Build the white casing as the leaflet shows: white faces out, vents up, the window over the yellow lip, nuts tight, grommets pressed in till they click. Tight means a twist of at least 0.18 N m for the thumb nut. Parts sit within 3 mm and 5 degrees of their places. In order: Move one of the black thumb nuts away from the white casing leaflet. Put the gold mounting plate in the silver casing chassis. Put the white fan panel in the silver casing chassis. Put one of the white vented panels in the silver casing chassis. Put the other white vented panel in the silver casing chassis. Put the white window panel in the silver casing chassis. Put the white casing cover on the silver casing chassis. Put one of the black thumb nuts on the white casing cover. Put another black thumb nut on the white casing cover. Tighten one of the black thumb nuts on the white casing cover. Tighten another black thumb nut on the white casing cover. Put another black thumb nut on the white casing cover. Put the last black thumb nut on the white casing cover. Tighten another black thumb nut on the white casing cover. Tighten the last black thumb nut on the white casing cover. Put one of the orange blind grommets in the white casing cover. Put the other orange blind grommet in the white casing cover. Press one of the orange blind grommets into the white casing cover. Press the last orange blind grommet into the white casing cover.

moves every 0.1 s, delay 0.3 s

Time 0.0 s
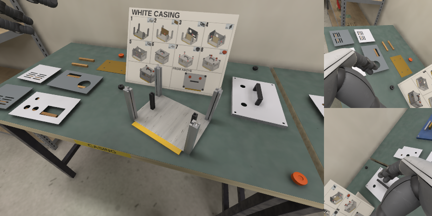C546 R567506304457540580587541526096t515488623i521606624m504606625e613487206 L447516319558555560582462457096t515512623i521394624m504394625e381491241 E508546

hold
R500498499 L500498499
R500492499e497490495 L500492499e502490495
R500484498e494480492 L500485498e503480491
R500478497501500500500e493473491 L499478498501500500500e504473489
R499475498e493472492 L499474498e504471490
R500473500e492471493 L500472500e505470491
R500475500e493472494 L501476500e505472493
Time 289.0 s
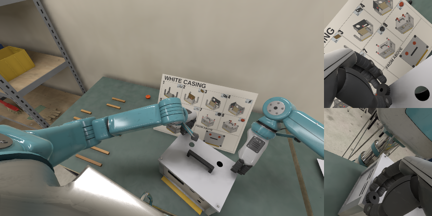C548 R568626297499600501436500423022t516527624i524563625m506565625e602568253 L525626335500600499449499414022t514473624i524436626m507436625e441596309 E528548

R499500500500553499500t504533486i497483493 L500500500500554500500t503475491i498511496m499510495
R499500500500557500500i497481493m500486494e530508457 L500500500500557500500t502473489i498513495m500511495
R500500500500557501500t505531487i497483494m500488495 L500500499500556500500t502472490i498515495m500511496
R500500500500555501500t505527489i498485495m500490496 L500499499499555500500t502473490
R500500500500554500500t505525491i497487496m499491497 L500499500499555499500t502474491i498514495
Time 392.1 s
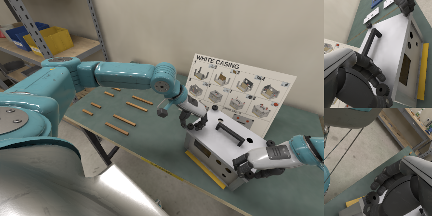C546 R563607287500600500401500512028t515525624i524568625m506568626e614560220 L527607329499600500400499495028t515475625i524431625m506432625e431558338 E539547

R501500500500447499500t500505500i500496500 L501499501500446500500m500505500
R501500500500466499500t500501499i500499499m500499499 L500499500501465500500t501499499i500505500m500504500
R500500499500490499500t500509498i500496499m500497498 L500499500501490501500t502492498i499501500m500502499
R500501499500520499500t501517495i499493498m500493497 L500500500501521501500t502485496i499503499m500504498
R500501500500544499500t501519494i499492498m500492497 L501501500500544501500
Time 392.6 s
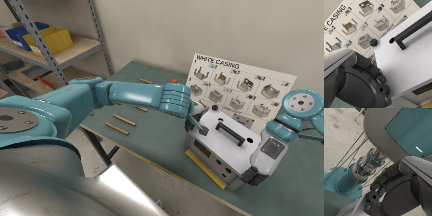C547 R563607286499600500432499427021t516528625i524565626m506563626e602557241 L527607329501600499446500416021t514472625i524436625m506436626e444573335 E539547

R500500500500554499500t503522492i499491497m499492496e527505461 L500500500500554500500t501488497
R500500500500555500500t503524491i499490497m499491496 L500500500500555500500t500487496i500503498m500504498
R499500500500554501500t504526490i498488496m499488495 L501500499500554500500t500486496i499504499m500505498e483476504
R499500500500552501500t504528489i498487495 L501500500499552499500t500484495i499506498m500506497
R499500500500550501500t504526490i498488496 L501499500499550499500t501480494i499507498m500508497
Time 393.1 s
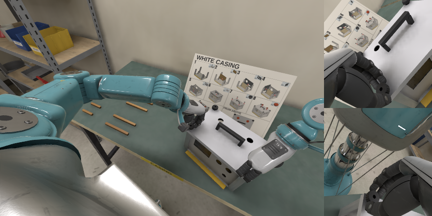C547 R564607287501600500404501474016t515531624i524563625m506561624e608559233 L527607329499600500409499458017t515470625i524437625m506437625e435568335 E539547

R499500500500550501500t503525491i498489497m500491497 L501499500499549499500t501480493
R499500500501550501500t503521492i498491497m500493497 L501499499499550500500i499508498m500509497
R498500500501550500500t503519494i498492498m500494498e500519478 L501499499499552500500t501481494i499507498m500508497
R499501500501551500500t503516495i499494498m500495498e489538487 L501499499499553500500
R499501500500554500500t503515495m500496498 L501500499500555500500t501483495
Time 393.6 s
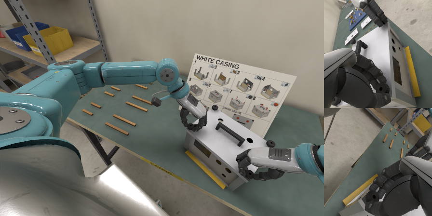C546 R564607287501600499422501562016t515530624i524562625m506560624e617559213 L526608329499600500411499546016t515469624i524437625m506437625e434561338 E539547

R499500501500557500500t502510497i500496499m500497499 L500500498500557500500t500488497i499504499m500505498e552494503
R499500501501558500500t500503500i500499500m500499500 L500499498499558500500t500497499i500501499m500502499
R500500501501553500500t500499500i500501500m499500500 L500499499499553501500t500500499i500499500m500499500
R500500501501532499500m500501500 L500499499500532501500t500501500i500498500m500498500
R500500501501512499500t501499500i500503500m500502500 L499499499500512501500t500501500i500498500m500497500
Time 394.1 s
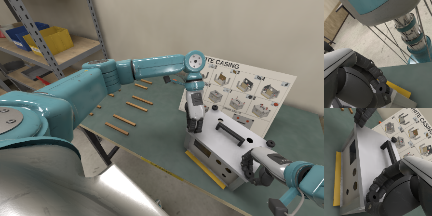C546 R564607287500600499507501600017t514529624i524562625m506561624e613572209 L526607329500600501489500599017t515470625i524437625m506437625e456561340 E539547

R499500500500502499500t502499500i500503500m500503500 Lt500501500i500497500m500497500
Rt502498500i500503500m500504500 L500500500t500502499i500497500m500497500
Li500499500
R501501500500495500500 L500500500500495500500
R500501500499475500500m500502500 L500500499501475500500t500501500i500499500e478500504
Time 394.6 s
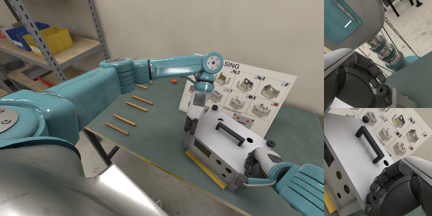C546 R563607287500600500544500590024t514526624i524565625m505564625e606578218 L526607329500600500528500596024t515473625i524434625m506434625e469560339 E539547

R500500500499454500500i500501500m501502500 L500500500501455500500
R500499499500445500500 L500500500500445500500i500499501
R500499499501444501500m501501501 L500500500499443499500
R500499500501445501500t500501500e512475493 L500500501499445499500m500499500e449497497
R501499501501447501500i500501500 L500500501500447499500
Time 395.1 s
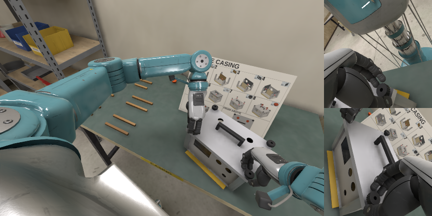C546 R563607287500600499501501600027t515525624i524567625m506567625e611574212 L527607329499600501485499599027t515475624i524433625m506432625e461560340 E539547

R501499501501450501500 L500500500500449499500
R500500500500451501500 L500500500500451499500
R500499500500452500500 L500500500499452499500e478503493
R500499501500451500500 L501500499500452499500i499499500e488518491
R500500500500449500500 L501500499500450499500e498530489
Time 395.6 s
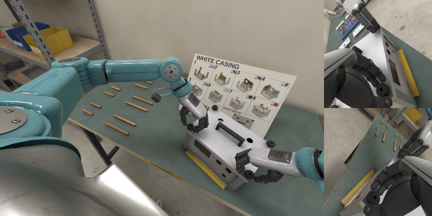C546 R563608287500600500419500559028t515525624i524568625m507568626e616564210 L527608329499600501410499543028t515475624i524432626m506431625e437559339 E539547

R500500500500447500500 L500500501500446499500
R500500500500444500500t500504500i500498501m500495500e477487545 L500499502500443500500t500497501i500505500m500503501
R501500500500443499500t500505500i500497501m500494500 L501499501500443500500t500496501m500504501
R501500500500450499500t500501500i500496500e477484535 L500500500501450500500t500495500i500506500m500505500
R500500500500471499500t500501499i500498499m500499499 L500500500501470500500t501497499i500501499m500501499
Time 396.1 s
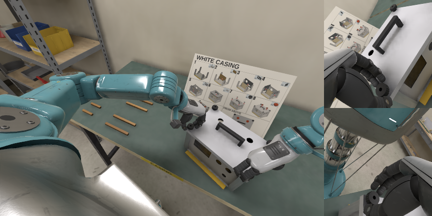C546 R563607287499600501405499470027t515526624i524568625m507568626e609563229 L527608329500600500411500454028t515475624i523432626m506431625e433568334 E539547

R501500499500496498500t501511497i499495498m500495498e499492504 L500500499501496501500t502489497i500504498m500504498
R501501499500526499500t502522493i499491497m499491496 L501501500500526501500t503481494i499507497m500506497
R500501500500547499500t502523492i499490497m499490495 L501500500500547501500t504473490i498511496m499510495
R500500500500556500500t504526490i498489496m499488494 L500500500500556500500t504468487i498514495m499512495
R500500500500557501500t504528489i498488496m500488495 L500500499500557500500t504468487i498515495
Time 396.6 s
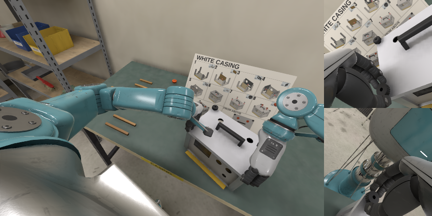C547 R563607286500600501430500428019t515529624i523563625m507562625e601557242 L527608329500600500443500418019t514471624i524438625m506437624e446577333 E539547

R499500500500555501500t505530487i498486495m500487494e523503456 L501499499500554499500i498516495
R499500500500552501500 L501499500499551499500t503471488i498515495e500485506
R499500500500550501500t504528489i497488496m499489495 L501499500499550500500t503474489i498513495m500509496
R499500500501549501500t504525491i497490497m499490496 L501500499499550500500t503478492i498510497m500507498
R499500500501549500500t504523491i498491497m499491496e505508474 L501500499499550500500t502481494i498509497m500505498
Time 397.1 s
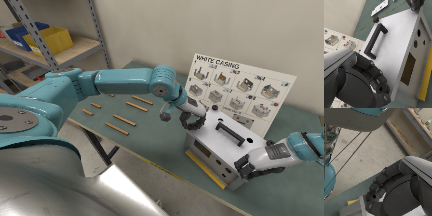C546 R564607287501600500402501518015t515531623i524562624m506561624e613560222 L527608329499600501400499500015t514469624i524438625m506439624e431565335 E539547

R498500500500551500500t503520493i498492497m500493497e496527481 L500499499499551500500t502483494i498508497m500504498
R499501501500553501500t503517495i499493498m500494498e490534491 L500500499500553500500t501485496i499508498m500504499
R499500501501555500500 L500500499500556500500t501486496i499507498m500503499e550496505
R500500501501557499500t502510497i499496499m500497499 L500500499500557501500t500492498i499504499m500502499
R500500502501558500500t500501500i500499500m500499500 L500500499500558501500t500499500i499500500m500500499e553490499
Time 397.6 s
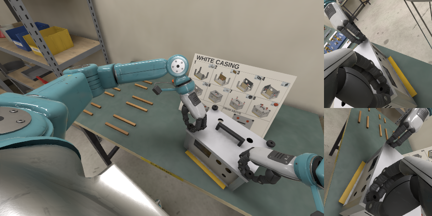C546 R563608286501600499454502589016t514531624i524562624m506561624e617563208 L527608329500600500439500579016t515470624i524438625m506438624e443564338 E539547

R500500502501548500500t500499500i500501500m500501500 L499500499500547501500t500501500i500499500m500499500e541487498
R500500501501526499500i500502500m500502500 L499499500500525501500i500498500m500498500
Rt502500500i500503500m500502500 L499499500501508501500t500501499i500498499m500497500
Rt502499500i500503500m500503500 Lt500502499i500497499m500497500
Rt502498499 L500500500i500498500m500497500
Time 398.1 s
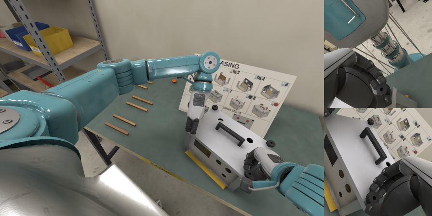C546 R563607287499600500542501591020t512528624i524563625m506562625e608576217 L527608329501600499525500597020t515472624i524436625m506438624e467561339 E539547

R500500501500490500500i500499500 L500500500500490501500t500502500m500499500
R500500500500468500500i500499500 L500500500500468500500i500499501m500499501
R500500499500450500500 L500501500500450500500m500499501
R500500499500444500500 L500500500500444500500i500499501m500498501e448503502
R500499500500444501500t500500501i500501500m500502500 L500500500500444500500i500499500
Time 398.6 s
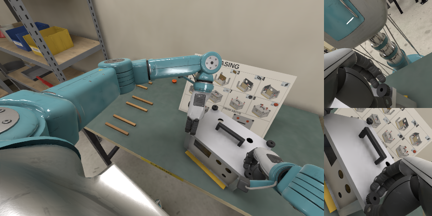C547 R563608287500600500534500594025t515526623i524565625m506565625e608577217 L527607329500600500517500599026t514475624i524434625m506434624e468560339 E539547

R500499500500446501500i500502501 L500500500499445499500t501500501
R501499501500448501500 L500500500499447499500
R500499501500449501500i500502500m501501500 L500499501500449499500
R500499500500450501500i500501500 L500499500500450499500
R500499500500450501500 L500500499500451499500e480507492
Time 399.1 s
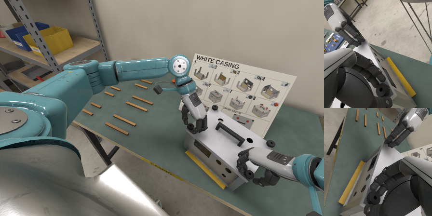C546 R563608287501600499440501580026t515525624i524567625m506567625e616565207 L527608329499600500427499568028t515475624i524432625m506432625e444562339 E539547

R500500500500450501500m500501500 L501500499500451499500e492523489
R500500500500448500500 L501500500500448499500e503531489
R500500500500446499500e480488544 L500500501500445499500t500498500
R500500500500444499500t501505500i500495500m500496500 L500500501500443500500t500494500i500505500m500505500
R501500500500443499500e473485542 L500500501500443500500t500494500
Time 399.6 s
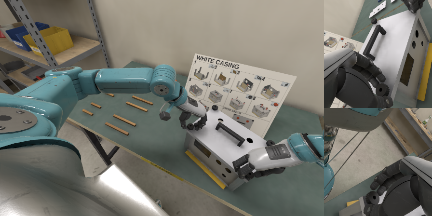C546 R563608287500600500400500502027t515526624i524568625m507568625e613563222 L527608329499600500401499485028t515475625i524432625m506432625e431565335 E539547

R501500499500457499500i500495500m500496500 L500499501501457500500t500495500i500505500m500505500
R500500500500480499500t500501500i499500500m500501500e491491514 L501499500501479500500t501494498i500501499m500500499
R500501500500509499500t500512497i499495499m500496499e506493496 L501501500501509501500t502487496i499503499m500503498
R500501500500536499500t501524491i498489496m499490496 L500501500500537501500t502482494i499505498m500506497
R499501500500552500500t503532486i498484494m499486494 L500500500500552501500t502479493i499507498m500508497
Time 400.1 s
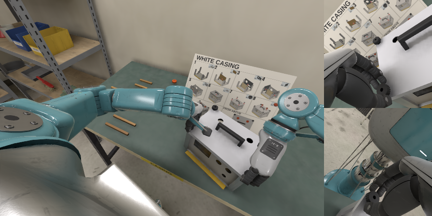C547 R563607286499600500435500424021t516528625i524563625m506564625e601557242 L527607329501600500449500414020t514472625i524437625m506437625e446578332 E539547

R499500500500556500500t503529487i498486494m499488494 L500500501500557500500t502473490i499510497m499511496
R499500501500555501500t503529488i498486495m500488495 L500500501500557500500t501473489i499511496m499511495
R499500501500554501500t503527489i498487495 L500499501500554499500t501472489i498511496m499512495e492478507
R499500501500552501500t503526490i498488496m500490496 L501499501499552499500t501474490
R499500501500550500500t502523492i498490497m499491497 L501499501499551499500t500476491i498510497m500511496
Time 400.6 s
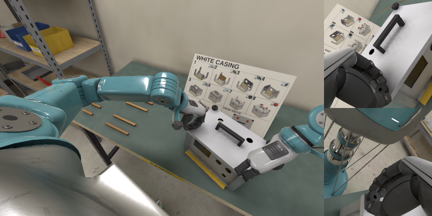C546 R564608287501600500401501487016t516531624i524561625m506563624e610558230 L527608329499600500405499470015t516469624i523439624m506438624e434570334 E539547

R499500501500550501500t502521493i498492497m499492497 L501499501499551499500t500477492i499509497m501509497
R499500501501549501500t502519494i498492498e502514477 L501499501499551499500t499479493i499508498m501508497
R499501501500549500500t502516495i498494498m500494498e494530485 L501499500500551500500t499482494i499507498m500507497
R500501501500552500500t503515495m500495498 L501500500500553500500t498484495i499506498
R501500502500556500500t503513497i499496499 L501500500500556500500t498487496i500505498m500505498e551494504
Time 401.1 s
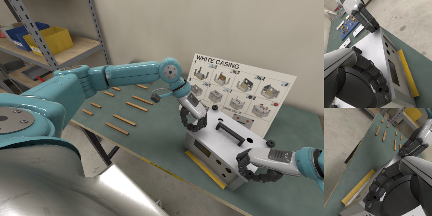C546 R563608287501600499431501572016t515530624i524561625m506563624e618558211 L526608329500600500419500558016t516469624i523439625m506437625e437565337 E539547

R501500502501557500500t501505499i500498499m500498499 L501499500499558500500t499494498i500502499m500502499
R501500502501556499500t499500500i501500500m499500500 L501499499499557500500t501500500i500499500m501500500e550488499
R501500501500540499500t500499500i500501500m500501500 L501499499499539500500t501501500i499499500m500499500
R501500501500518499500t501499500i500502500m500502500 L501499499500517500500t500501500i500498500m500498500
Rt501499500i500503500m500503500 Lt499501499i500498500m500497500
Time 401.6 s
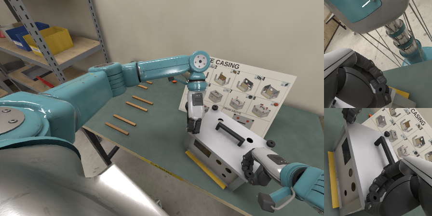C546 R563607287499600500520500598018t515529624i524561625m506563624e613571211 L526608329500600500503500600017t516470624i524438625m506437625e460563339 E539547

Rt501498499i500504500m500503500 Lt499503499i500496500m500496500
Li500497500m500498500
Rt501498499 Lt499502500
R500500500499491500500t500499500 L500500500500492500500
R499501500499470500500i500501500 L500500500500471500500e476501504
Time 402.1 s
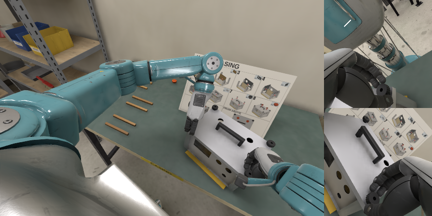C546 R564607287500600500544500590025t515526624i524565625m506567625e608576218 L527607329500600500528500596025t517474624i523434625m507433625e469561338 E539547

R500501499500452500500t500500501i500502501 L500500500500452500500i500499501m500499501
R500500499500444500500t500501501m500501501 L499500500500444500500
R500499499500444501500i500501500 L500500500499444500500t499499500
R500499500500447501500t500501500e511475495 L500500501499446499500
R501499501501450501500 L500500501500449499500
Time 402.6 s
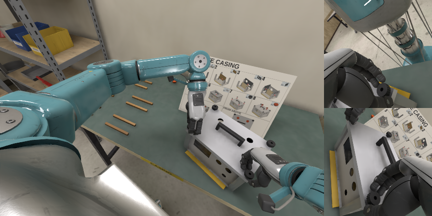C546 R563608287501600499497501600028t515524624i524567625m506567625e613571212 L527607329500600501480499598028t516476624i523433625m507432625e460562340 E539547

R501499501501451501500 L500500500500450499500
R500500500500450501500 L500500500499450499500i500499500
R500500500500449501500 L500500500499450499500e478503493
R499500500500449501500 L500500500500450499500e489520489
R499500500500447500500 L500500500500448500500e502532488
